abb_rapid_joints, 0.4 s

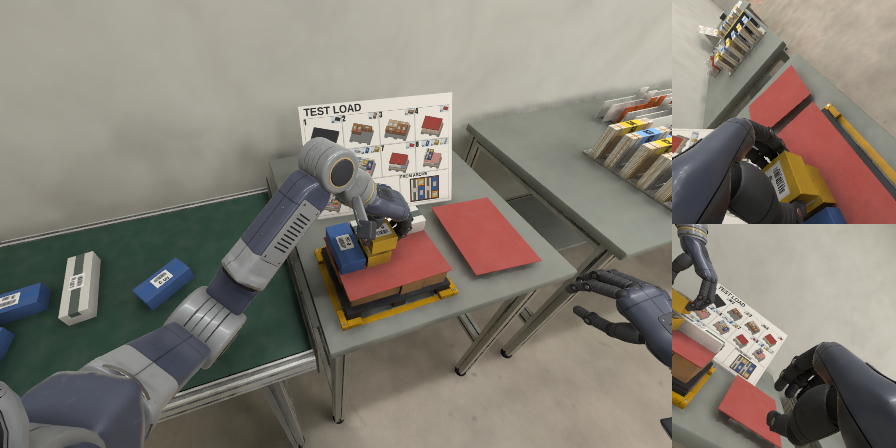R joints 82 11 -25 103 84 -85 -66, 432 -361 171, 64 30 -71, 64 30 71, 23, tips 15 28 125, 21 65 126, 4 65 125, -12 66 121, -28 67 110. L joints 2 50 -34 82 42 -86 -27, 539 -32 163, 11 5 -99, -40 91 0, 49, tips 15 -13 124, 21 -77 125, 5 -77 125, -12 -77 122, -27 -73 109. Torso joints 582. Base. Camera 112 10 644, 68 9 -73, 12 -99 0
T_ROB_R: MoveAbsJ [81.9,11.1,-24.9,102.6,84.1,-84.6,-66.1], vmax, fine, tool0;
T_ROB_R: g_MoveTo 22.7;
T_ROB_R: Set_thumb [14.9,27.7,124.9];
T_ROB_R: Set_index [21.2,65.4,125.7];
T_ROB_R: Set_middle [3.9,65.3,125.2];
T_ROB_R: Set_ring [-12.4,66.2,121.2];
T_ROB_R: Set_little [-27.8,67.3,109.6];
T_ROB_L: MoveAbsJ [2.3,49.9,-34.3,81.8,41.6,-86.0,-26.7], vmax, fine, tool0;
T_ROB_L: g_MoveTo 49.4;
T_ROB_L: Set_thumb [15.2,-12.9,124.3];
T_ROB_L: Set_index [20.9,-77.2,125.3];
T_ROB_L: Set_middle [4.5,-77.4,125.3];
T_ROB_L: Set_ring [-12.2,-77.4,121.7];
T_ROB_L: Set_little [-27.1,-73.5,109.2];
Set_torso [582.0];
Set_base [0.0,0.0,0.0];

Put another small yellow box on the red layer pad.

T_ROB_R: MoveAbsJ [82.1,10.4,-24.8,103.9,83.9,-85.0,-65.8], vmax, fine, tool0;
T_ROB_R: g_MoveTo 22.5;
T_ROB_R: Set_thumb [14.9,27.8,124.8];
T_ROB_R: Set_index [21.2,65.5,125.7];
T_ROB_R: Set_middle [3.9,64.6,125.2];
T_ROB_R: Set_ring [-12.5,66.2,121.2];
T_ROB_R: Set_little [-27.7,66.6,109.6];
T_ROB_L: MoveAbsJ [3.0,49.3,-34.2,83.2,41.7,-86.6,-26.8], vmax, fine, tool0;
T_ROB_L: g_MoveTo 34.4;
T_ROB_L: Set_thumb [15.2,-22.1,123.4];
T_ROB_L: Set_index [20.6,-71.4,124.4];
T_ROB_L: Set_middle [4.7,-74.5,124.8];
T_ROB_L: Set_ring [-12.1,-76.2,121.6];
T_ROB_L: Set_little [-27.2,-73.3,109.2];
Set_base [33.0,-70.2,0.0];
